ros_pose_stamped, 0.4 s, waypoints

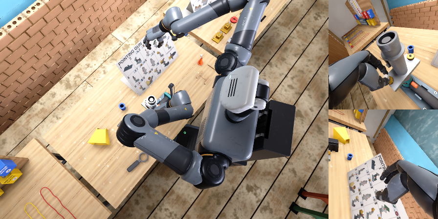R 471 -371 334, 0 0 -100, 94 35 0, 33, tips 17 22 123, 26 72 125, 6 72 124, -13 40 67. L 345 -47 214, 9 -14 -99, -69 -72 4, 1, tips 17 -33 123, 24 -56 125, 6 -45 64, -14 -43 56. Base. Camera 229 252 1302, 8 -28 -96, -96 -28 0
right_pose: {position: {x: 0.4712, y: -0.3706, z: 0.3337}, orientation: {x: -0.571, y: -0.821, z: -0.001, w: 0.001}}
right_gripper: {position: 0.0334}
right_thumb: {thumb_x: 0.0172, thumb_y: 0.0219, thumb_z: 0.1233}
right_index: {index_x: 0.0258, index_y: 0.0720, index_z: 0.1245}
right_middle: {middle_x: 0.0056, middle_y: 0.0716, middle_z: 0.1244}
right_ring: {ring_x: -0.0131, ring_y: 0.0402, ring_z: 0.0665}
left_pose: {position: {x: 0.3449, y: -0.0474, z: 0.2139}, orientation: {x: 0.925, y: -0.370, z: 0.067, w: 0.048}}
left_gripper: {position: 0.0007}
left_thumb: {thumb_x: 0.0166, thumb_y: -0.0333, thumb_z: 0.1233}
left_index: {index_x: 0.0243, index_y: -0.0561, index_z: 0.1251}
left_middle: {middle_x: 0.0056, middle_y: -0.0448, middle_z: 0.0636}
left_ring: {ring_x: -0.0136, ring_y: -0.0430, ring_z: 0.0559}
base: {forward: 0.0000, left: 0.0000, turn_left: 0.000}

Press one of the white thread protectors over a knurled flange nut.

right_pose: {position: {x: 0.4713, y: -0.3708, z: 0.3342}, orientation: {x: -0.566, y: -0.824, z: 0.000, w: -0.001}}
right_gripper: {position: 0.0328}
right_thumb: {thumb_x: 0.0173, thumb_y: 0.0217, thumb_z: 0.1234}
right_index: {index_x: 0.0255, index_y: 0.0711, index_z: 0.1245}
right_middle: {middle_x: 0.0056, middle_y: 0.0717, middle_z: 0.1244}
right_ring: {ring_x: -0.0132, ring_y: 0.0402, ring_z: 0.0667}
left_pose: {position: {x: 0.3437, y: -0.0474, z: 0.2057}, orientation: {x: 0.924, y: -0.371, z: 0.074, w: 0.050}}
left_gripper: {position: 0.0000}
left_thumb: {thumb_x: 0.0194, thumb_y: -0.0439, thumb_z: 0.1203}
left_index: {index_x: 0.0233, index_y: -0.0463, index_z: 0.1210}
left_middle: {middle_x: 0.0056, middle_y: -0.0448, middle_z: 0.0635}
left_ring: {ring_x: -0.0135, ring_y: -0.0430, ring_z: 0.0558}
base: {forward: 0.0000, left: 0.0000, turn_left: -0.001}
